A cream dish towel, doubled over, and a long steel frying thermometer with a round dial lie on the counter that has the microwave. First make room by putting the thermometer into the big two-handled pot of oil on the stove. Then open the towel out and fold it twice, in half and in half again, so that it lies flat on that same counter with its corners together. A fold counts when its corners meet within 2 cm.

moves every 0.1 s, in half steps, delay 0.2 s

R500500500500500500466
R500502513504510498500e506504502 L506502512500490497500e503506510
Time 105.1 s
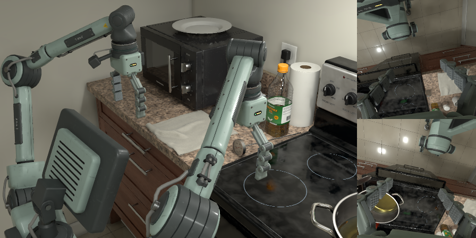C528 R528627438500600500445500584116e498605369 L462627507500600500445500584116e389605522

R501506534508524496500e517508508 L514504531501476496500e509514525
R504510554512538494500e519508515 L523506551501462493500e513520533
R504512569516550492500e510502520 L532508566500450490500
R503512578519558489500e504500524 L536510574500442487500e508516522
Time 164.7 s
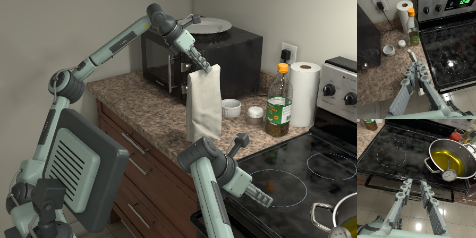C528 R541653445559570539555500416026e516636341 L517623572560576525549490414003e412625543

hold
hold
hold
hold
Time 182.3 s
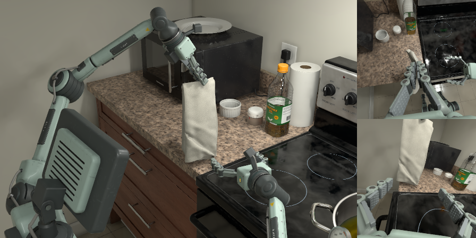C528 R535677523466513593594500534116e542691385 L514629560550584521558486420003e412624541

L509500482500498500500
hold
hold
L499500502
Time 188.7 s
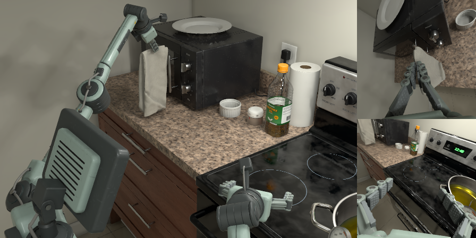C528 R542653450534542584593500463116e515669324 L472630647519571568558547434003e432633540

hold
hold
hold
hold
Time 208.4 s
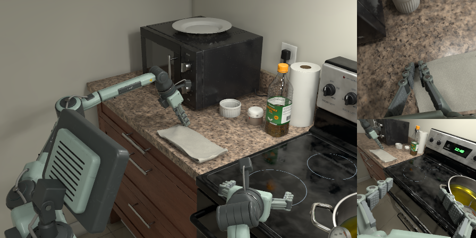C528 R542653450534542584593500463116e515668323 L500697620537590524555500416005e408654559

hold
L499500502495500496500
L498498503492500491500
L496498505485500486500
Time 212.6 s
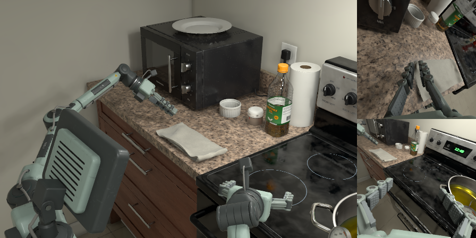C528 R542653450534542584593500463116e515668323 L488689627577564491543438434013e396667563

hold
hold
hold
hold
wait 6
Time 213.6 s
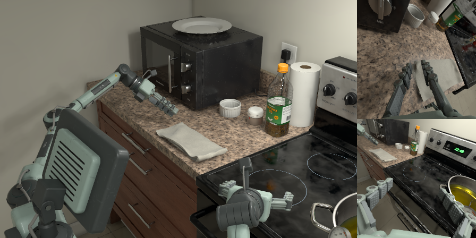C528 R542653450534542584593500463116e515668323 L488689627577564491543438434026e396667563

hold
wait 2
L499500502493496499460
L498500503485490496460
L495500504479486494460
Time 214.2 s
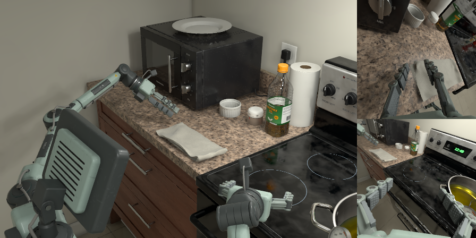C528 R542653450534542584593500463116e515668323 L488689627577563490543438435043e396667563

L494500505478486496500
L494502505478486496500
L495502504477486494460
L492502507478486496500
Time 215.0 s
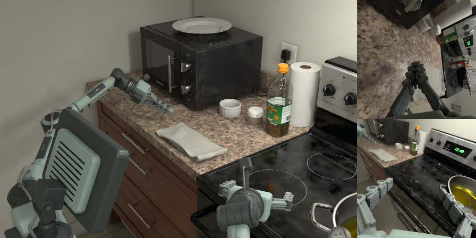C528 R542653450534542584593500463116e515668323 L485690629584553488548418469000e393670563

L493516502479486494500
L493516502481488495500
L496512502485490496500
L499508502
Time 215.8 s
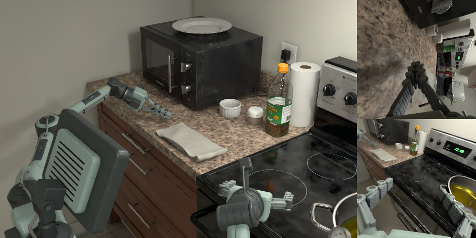C528 R542653450534542584593500463116e515668323 L483695630588547490547412495000e387673563

L471498469
L466496466
L473500469
L484500482
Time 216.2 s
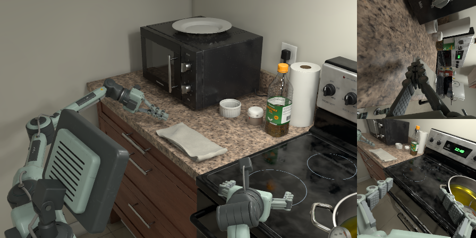C528 R542653450534542584593500463116e515668324 L480695627588547490547412495000e380674562

hold
L500500500500502500500
hold
hold
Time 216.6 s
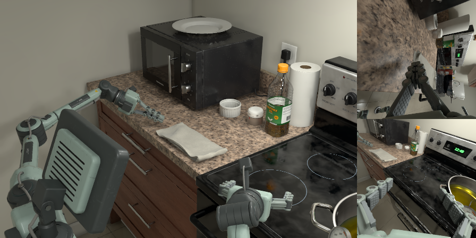C528 R542653450534542584593500463116e515668323 L476694622588547490547412495000e372675560

L503500502510508500500
L508500503520516500500
L510500503524518501500
L510500503527518501500
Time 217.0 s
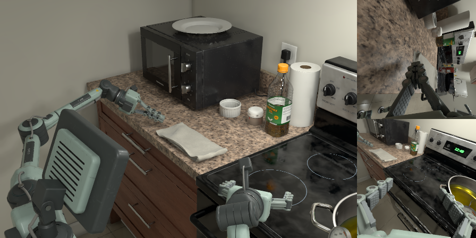C528 R542653450534542584593500463116e515668324 L477694623587548489546412488000e374675561

L512500504527520501500
L512500504527520501500
L512500504527520501500
L509498505526520502500
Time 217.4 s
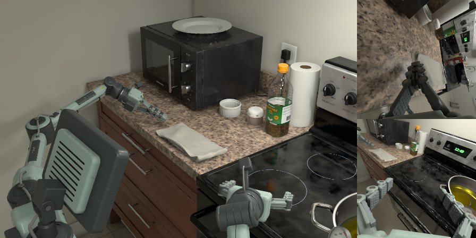C528 R542653450534542584593500463116e515668324 L479694624585551485543418463000e380674562

L510498503528520504500
L512498504529520502500
L511500506527520501500
L509500505527520501500
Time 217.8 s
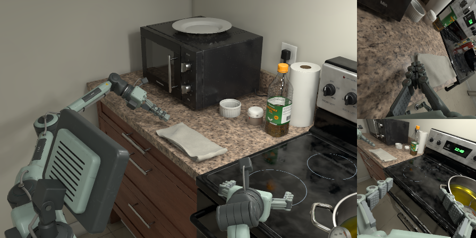C528 R542653450534542584593500463116e515668324 L482694624582556484537429440000e387672563

L509500505527520501500
L512500504527520501500
L512500504527518501500
L509498505526518502500
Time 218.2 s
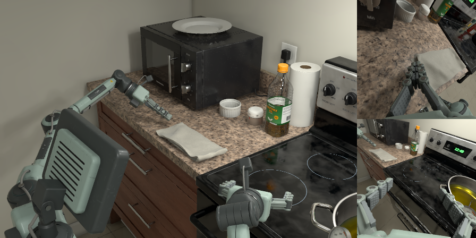C528 R542653450534542584593500463116e515668324 L484694626579560483526444422000e393671563

L511498506526520502500
L512500504527520501500
L512500504527520501500
L511498506527520501500
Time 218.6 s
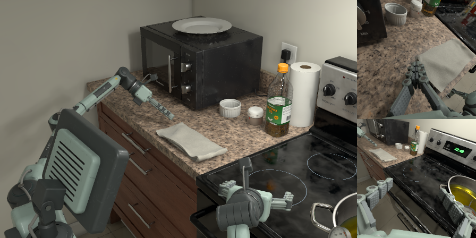C528 R542653450534542584593500463116e515668324 L486694627576563484515459410000e400669563

L512498504527520501500
L512500504527520501500
L512502504527520501500
L516504502526518502500
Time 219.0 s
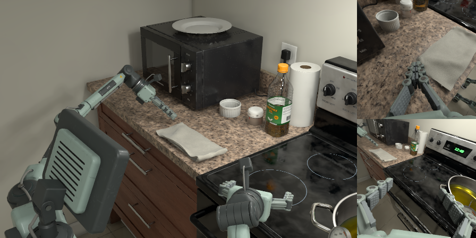C528 R542653450534542584593500463116e515668324 L489694628572568486498482402000e404668562

L520510500519512502500
L522512497512508501500
L515512497506504499500
L509506495
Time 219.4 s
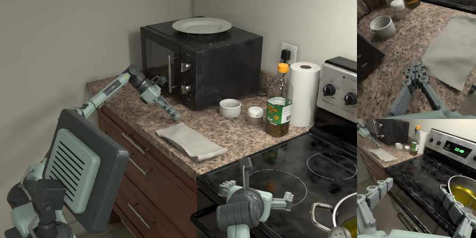C528 R542653450534542584593500463116e515668324 L493695628570570489486498401000e408667562

L505504494500500500500
L505504491
L505504491
L503504492
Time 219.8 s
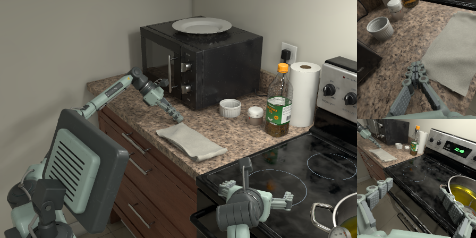C528 R542653450534542584593500463116e515668324 L495697627570571489485500401000e408668562

L506504492
L506504492
L502504497
L499504502
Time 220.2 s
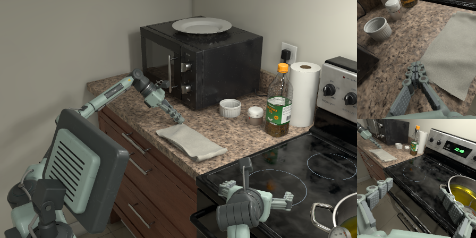C528 R542653450534542584593500463116e515668323 L496698625570571489485500401000e405669562

L499504504
L497502508
L495500509
L497498508
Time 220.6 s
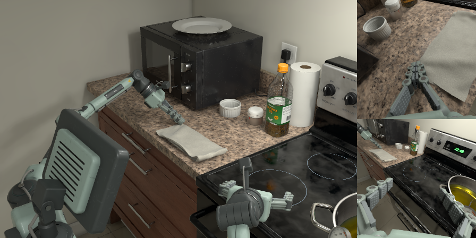C528 R542653450534542584593500463116e515668324 L496698625570571489485500401000e405669562

L498494506
L498490506
L492486504
L488484503
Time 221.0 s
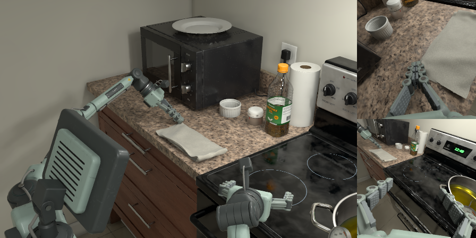C528 R542653450534542584593500463116e515668324 L495697627570571489485500401000e408669562

L482482501
L479480501
L477484500
L480488497
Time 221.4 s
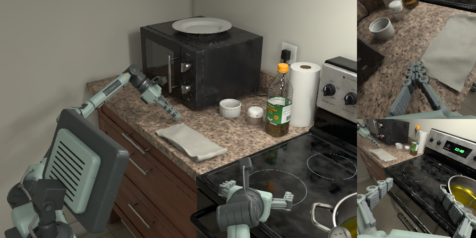C528 R542653450534542584593500463116e515668324 L492694627570571489485500401000e407667562

L487494497
hold
L502500501
hold
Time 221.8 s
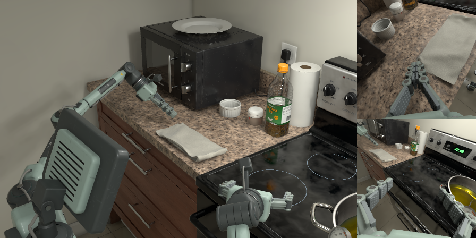C528 R542653450534542584593500463116e515668324 L488691627570571489485500401000e402666562

L500500500
L500500500500500500540
L500500500500500500540
L500500500500500500540
L500500500500500500540
L500500500500500500540
L500500500500500500540
L500500500500500500540
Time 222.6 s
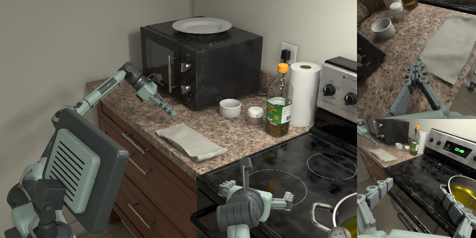C528 R542653450534542584593500463116e515668324 L488691627570571489485500401000e403666562

L500500500500500500540
L500500500500500500537
hold
hold
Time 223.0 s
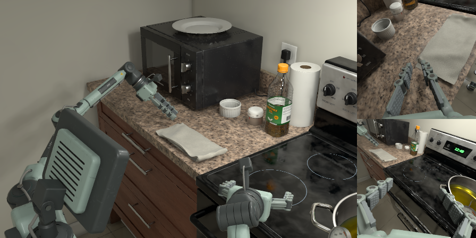C528 R542653450534542584593500463116e515668324 L488691627570571489485500401025e403666562

hold
hold
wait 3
L505500496499490504460e482490501
L512500494498478509460
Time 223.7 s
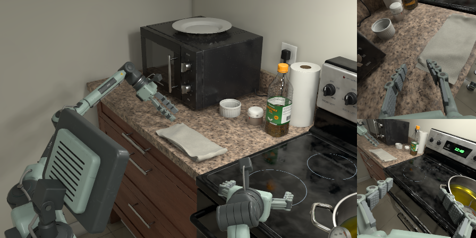C528 R542653450534542584593500463116e515668324 L488691627570571489485500401056e403666562

L513500493499472512460
L515502494497470513500
L515500494496470515464
L516500492496470515500
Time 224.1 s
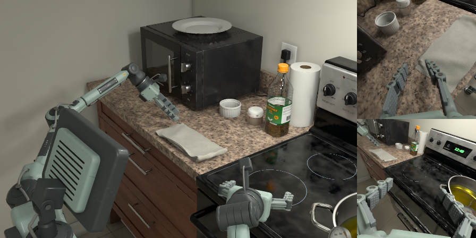C528 R542653450534542584593500463116e515668323 L491692626566575498499499400049e398664562

L517500491497468513500
L516500492497468513500
L516500492496470515500
L516500492496470515500
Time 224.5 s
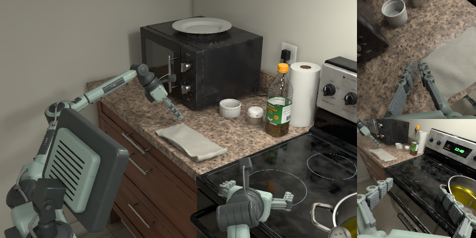C528 R542653450534542584593500463116e515668323 L495692624555583513526497404013e398660561

L515502491497468513500
L515506491497472513500
L516518492498482509500
L513530493499490504500
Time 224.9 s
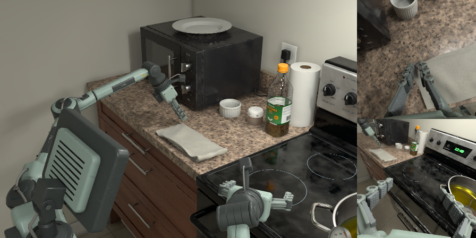C528 R542653450534542584593500463116e515668323 L498692622542588522549499413013e404656560

L505530496
L503520500500498500500
L500512500
L500510500
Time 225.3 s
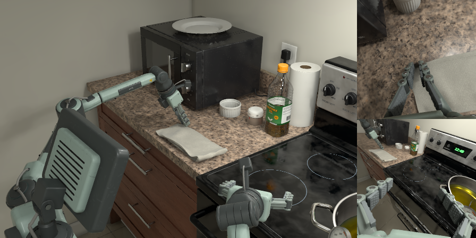C528 R542653450534542584593500463116e515668323 L500697621537590524555500416013e408656559

hold
hold
L499508504499502502515
L497508508
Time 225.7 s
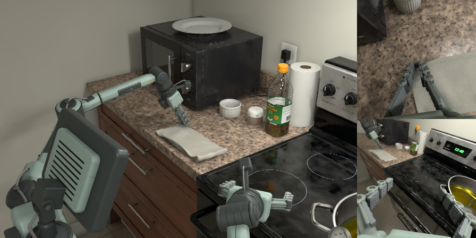C528 R542653450534542585593500463116e515668323 L500698621537589525555500417013e408656560

L495510509
L493510509
L494510508
hold
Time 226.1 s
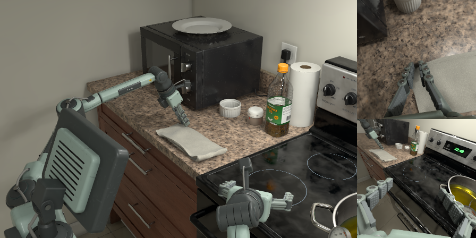C528 R542653450534542585593500463116e515668323 L500698622537590524555500416013e408657560

hold
hold
hold
hold
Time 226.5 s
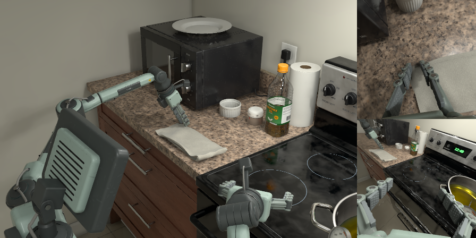C528 R542653450534542585593500463116e515668323 L499698623537590524555500416028e408657560

hold
hold
L496500502
L493490502e498488496
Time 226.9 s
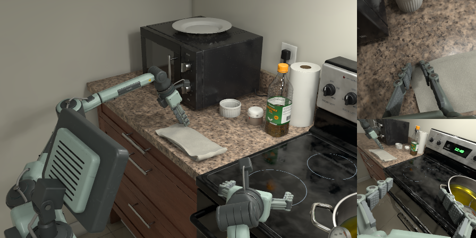C528 R542653450534542585593500463116e515668323 L499698623537590524555500416028e408657560

L489478501
L483468499
L480470500
L480476500
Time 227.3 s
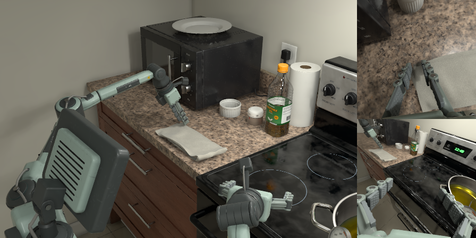C528 R542653450534542584593500463116e515668323 L498695623537590524555500416028e407655559

hold
L498496499
hold
hold
